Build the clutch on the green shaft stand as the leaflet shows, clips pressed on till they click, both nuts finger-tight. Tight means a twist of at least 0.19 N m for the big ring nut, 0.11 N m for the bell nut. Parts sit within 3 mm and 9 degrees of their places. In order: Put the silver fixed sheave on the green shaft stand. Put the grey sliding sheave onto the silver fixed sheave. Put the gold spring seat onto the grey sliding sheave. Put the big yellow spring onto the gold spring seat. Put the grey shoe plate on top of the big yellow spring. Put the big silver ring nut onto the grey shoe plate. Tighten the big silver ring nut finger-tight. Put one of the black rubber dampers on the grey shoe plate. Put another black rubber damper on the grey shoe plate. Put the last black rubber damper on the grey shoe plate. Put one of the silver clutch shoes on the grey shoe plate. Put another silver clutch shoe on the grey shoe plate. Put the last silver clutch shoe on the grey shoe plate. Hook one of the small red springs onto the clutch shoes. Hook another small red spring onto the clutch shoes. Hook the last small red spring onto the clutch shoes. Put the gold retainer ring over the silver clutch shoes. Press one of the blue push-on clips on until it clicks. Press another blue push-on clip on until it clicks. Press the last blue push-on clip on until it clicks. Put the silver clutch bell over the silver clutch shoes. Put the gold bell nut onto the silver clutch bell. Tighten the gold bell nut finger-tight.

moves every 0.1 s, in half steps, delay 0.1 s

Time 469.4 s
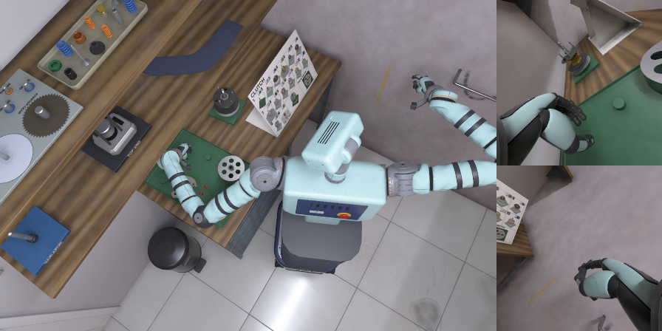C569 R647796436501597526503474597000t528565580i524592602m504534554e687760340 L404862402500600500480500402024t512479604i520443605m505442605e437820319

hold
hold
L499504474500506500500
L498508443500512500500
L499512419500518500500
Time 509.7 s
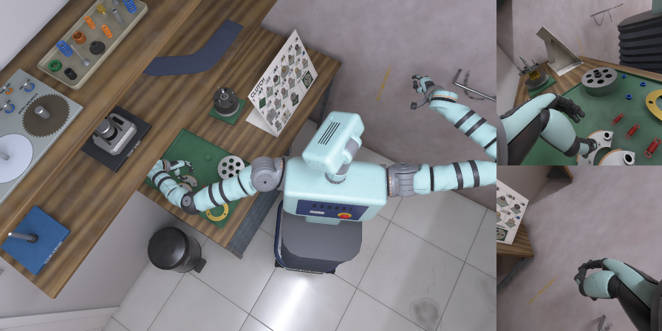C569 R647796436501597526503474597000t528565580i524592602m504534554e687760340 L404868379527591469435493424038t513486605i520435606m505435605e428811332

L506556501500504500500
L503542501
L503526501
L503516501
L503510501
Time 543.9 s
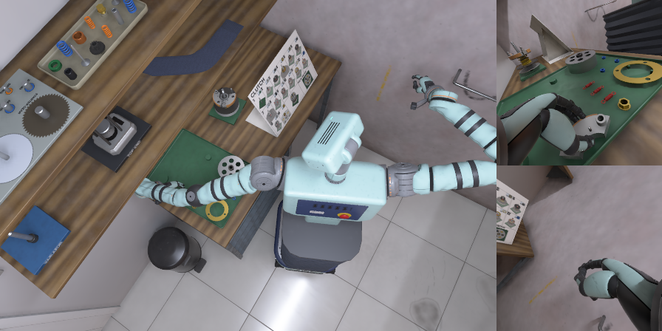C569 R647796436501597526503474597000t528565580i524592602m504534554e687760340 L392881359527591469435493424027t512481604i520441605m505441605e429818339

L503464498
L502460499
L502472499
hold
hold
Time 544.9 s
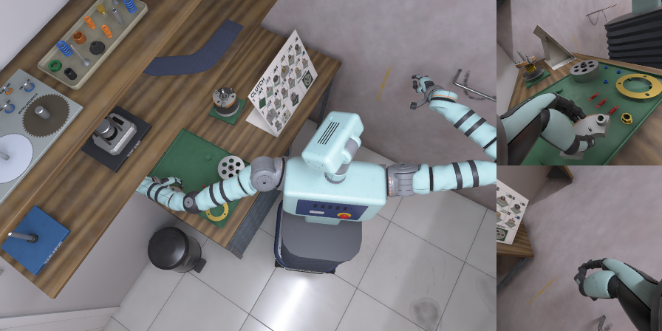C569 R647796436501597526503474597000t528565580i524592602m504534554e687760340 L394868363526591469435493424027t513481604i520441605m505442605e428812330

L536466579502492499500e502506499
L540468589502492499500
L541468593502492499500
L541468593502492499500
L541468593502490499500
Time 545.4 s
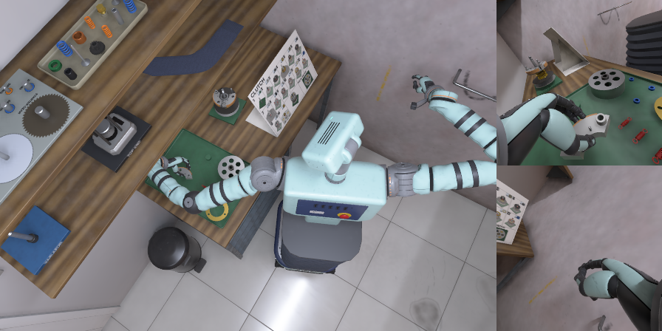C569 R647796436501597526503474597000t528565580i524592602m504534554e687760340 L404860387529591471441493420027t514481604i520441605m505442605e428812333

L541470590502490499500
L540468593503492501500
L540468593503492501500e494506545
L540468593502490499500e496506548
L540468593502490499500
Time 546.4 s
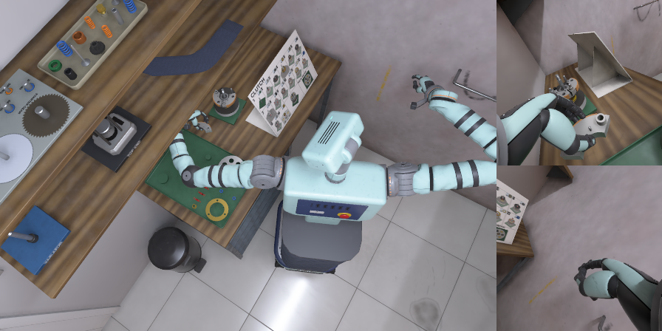C569 R647796436501597526503474597000t528565580i524592602m504534554e687760340 L427845438533591476454494411027t514481604i520441605m505442605e425810361

L541466593503492501500
L539468592503490501500e516498578
L539468592503490501500e522500579
L540466593503490501500
L540466593503490501500t501476492
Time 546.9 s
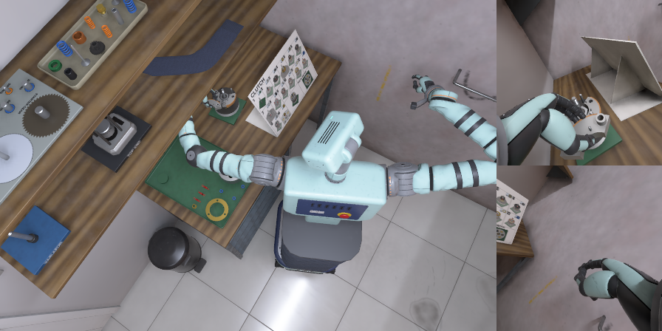C569 R647796436501597526503474597000t528565580i524592602m504534554e687760340 L438837463535591479461494408027t514481604i520441605m505442605e430808382

L539466592503490501500
L540468589503492501500
L536480579504492502500
L529496562
L516518535503496501500
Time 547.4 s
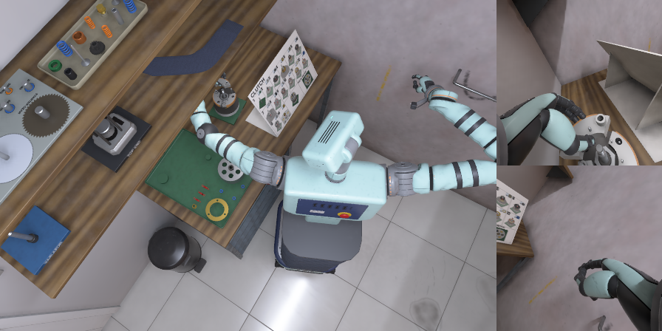C569 R647796436501597526503474597000t528565580i524592602m504534554e687759340 L448833485536592482467495406027t513481604i520441605m505442605e441805403

L505536511
L499546498
L499542496
L501524497
hold
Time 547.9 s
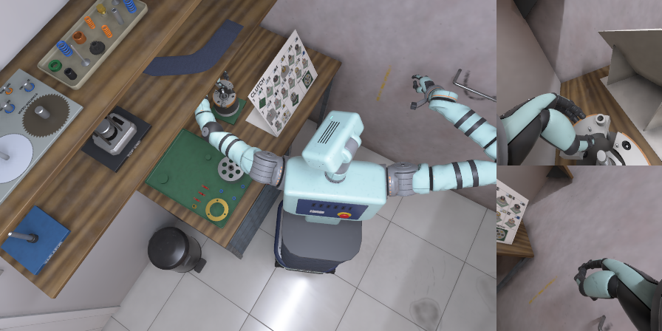C569 R647796436501597526503474597000t528565580i524592602m504534554e687759340 L449843487536592483468496405027t513481604i520441605m505442605e444809403

hold
hold
hold
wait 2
L501494494
hold
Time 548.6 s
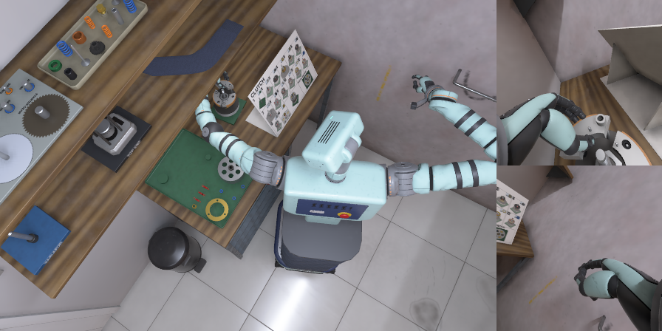C569 R647796436501597526503474597000t528565580i524592602m504534554e687759340 L449843487536592483468496405027t513481604i520441605m505442605e444809403

hold
hold
L503498498502498503500
L504502499504498507500
L503500498
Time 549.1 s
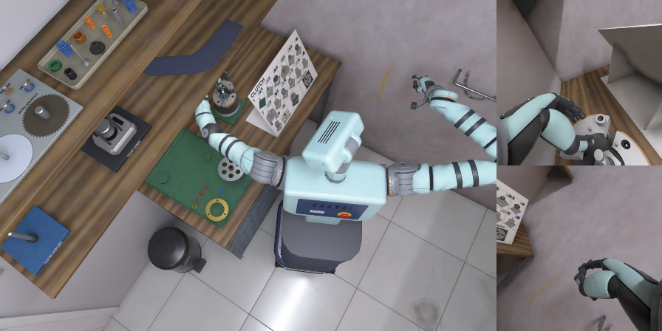C569 R647796436501597526503474597000t528565580i524592602m504534554e687759340 L449844487534593485469496405027t513481604i520441605m505442605e443810402

L502498496
L501502497
L501508497
hold
L501500497501500502500
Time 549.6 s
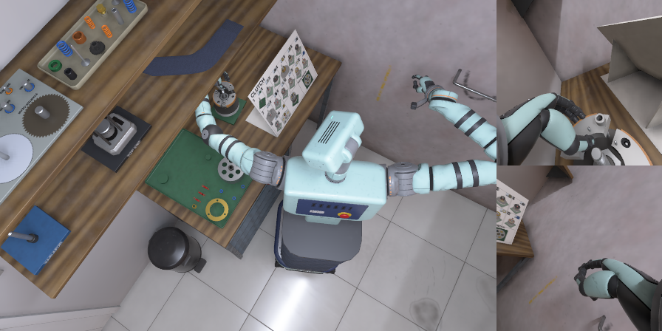C569 R647796436501597526503474597000t528565580i524592602m504534554e687759340 L449846487534593485469496405027t513481604i520441605m505441605e443811401

Lt502477493
hold
hold
L501494497501498502500
L499492498502496503500t502478494i499513497m500511496
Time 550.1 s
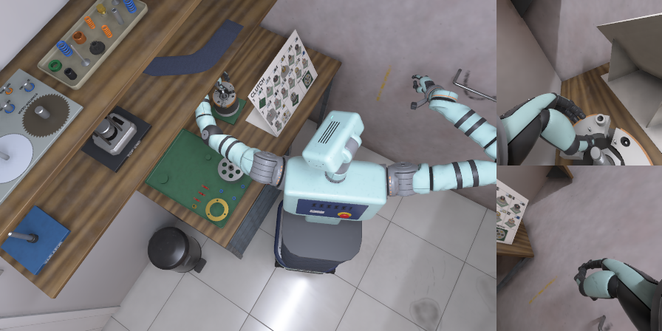C569 R647796436501597526503474597000t528565580i524592602m504534554e687759340 L449846487533593486469497405027t513481604i520442605m505442605e443811401

Lm500510496
Lt502479494i499512497
L501500497
L501506497t502480495i499511497m499509497
L501510497t502479494
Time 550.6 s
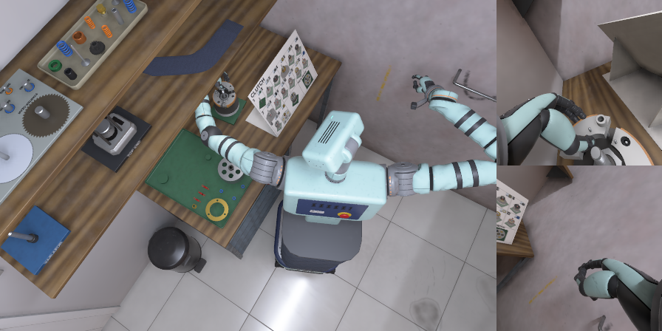C569 R647796436501597526503474597000t528565580i524592602m504534554e687759340 L449846487532594487471497404027t513481604i520442606m505442605e442812400

L501510497
L501510497
L501508497
L501502497t503478493i498512496m500510496
L501498497
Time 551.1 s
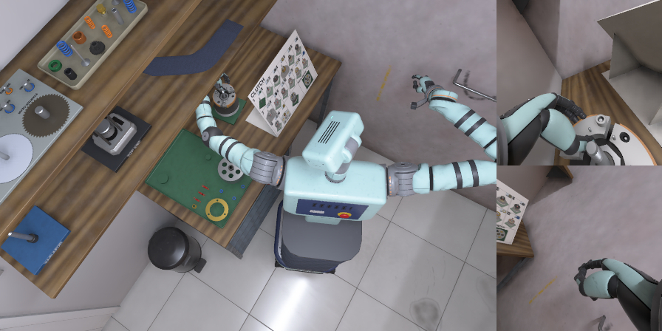C569 R647796436501597526503474597000t528565580i524592602m504534554e687759340 L449850487532594487471497404027t513481604i520442605m505442605e443813400

Lt503477493
Lt503476493i498513497m500511496
L501496497500498500500t502475492
L501498497497496499500i499513496
L499498498494494499500
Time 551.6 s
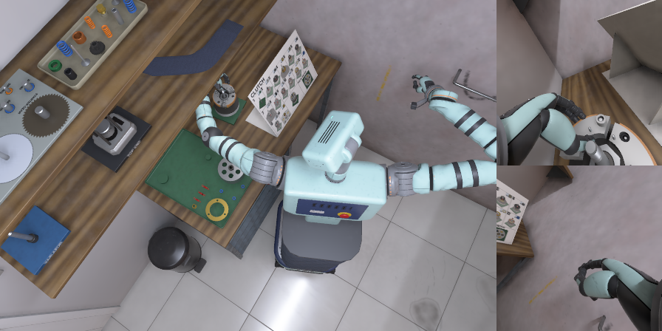C569 R647796436501597526503474597000t528565580i524592602m504534554e687759340 L449850487532594487472496404027t513481604i520442606m505442605e443813400

L499498498496496498500t503476493i499513496
hold
L501498497
L501500497
L501502497
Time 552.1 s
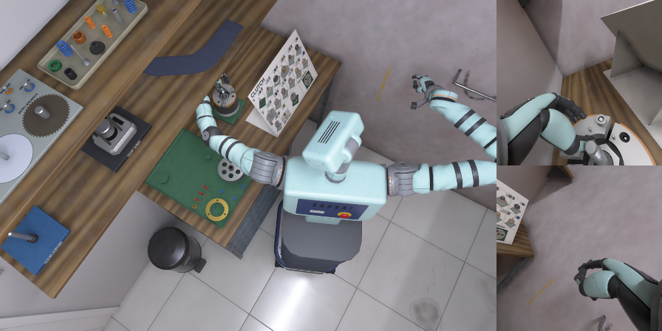C569 R647796436501597526503474597000t528565580i524592602m504534554e687759340 L449851487534593486474495404027t513481604i521442605m506442605e443813400

L502502499
L502500499t502477494i498512497m499510497
hold
hold
L501492497t502478494i498511497m500509497
L501488497t502479494
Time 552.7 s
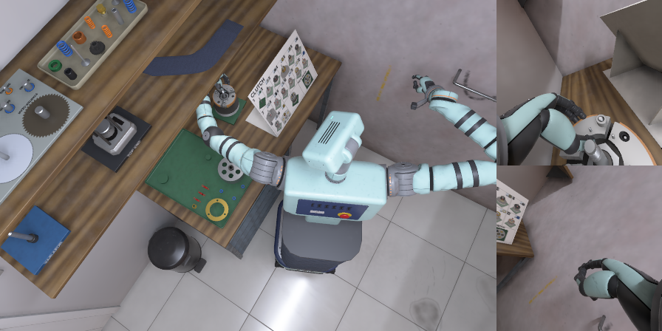C569 R647796436501597526503474597000t528565580i524592602m504534554e687760340 L449851487533593486474495404027t513482605i520442605m505442605e444813401

L499488498t502480494m500508497
Lt502481495i499510497
L501494497t502480494i499511497
Lt503478494m499509497
Lt503478493i499512497m499510496
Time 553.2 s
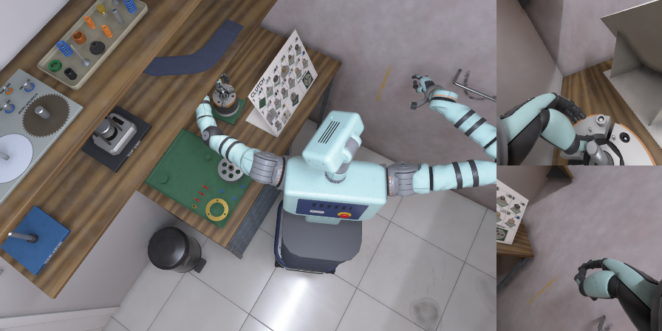C569 R647796436501597526503474597000t528565580i524592602m504534554e687759340 L449850487534593486474495404027t513481605i520442605m505442605e443813401

L501496497498498501500t503477493
L501498497498496501500
hold
hold
L501498497
L501500497
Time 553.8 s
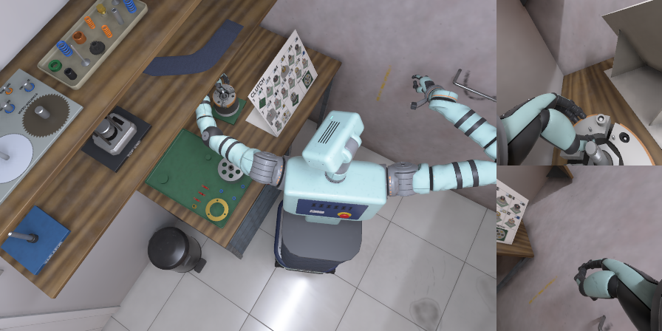C569 R647796436501597526503474597000t528565580i524592602m504534554e687759340 L449850487533593485475494403027t514481605i521442606m505442605e443813400

L501502497t502478494
L502502499
hold
L501500497
Lt502479494i498511497m500508497
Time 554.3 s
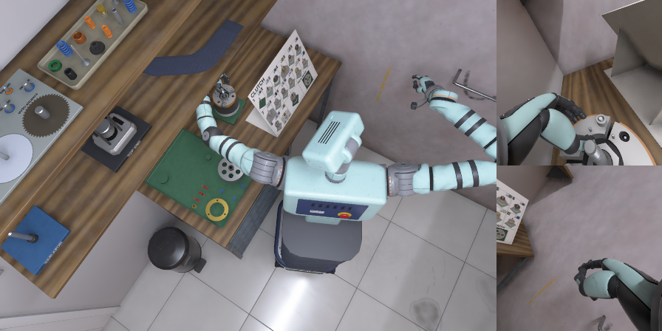C569 R647796436501597526503474597000t528565580i524592602m504534554e687759340 L448851487533593486475494403027t514482605i521442605m505442605e443813400

hold
L501498497
L502494499500502500500
L502490499500504500500t502477493i499512496m499509496
L502490499500504500500
hold
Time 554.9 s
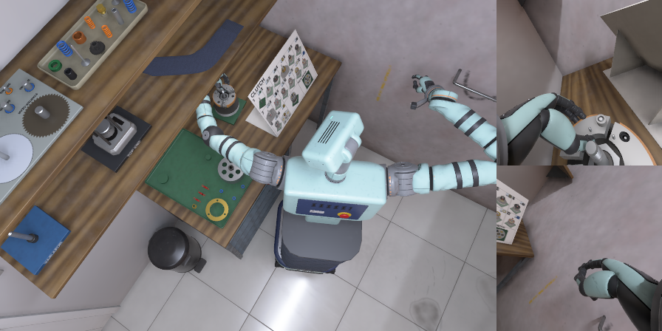C569 R647796436501597526503474597000t528565580i524592602m504534554e687759340 L449851487533593485473494404027t513481605i520442605m505442604e444813401

L501496497t502476493i498513497m500510497
L501500497t502475492
L501502497
L501502497i498514496m500511496
Lt503477493i499513496
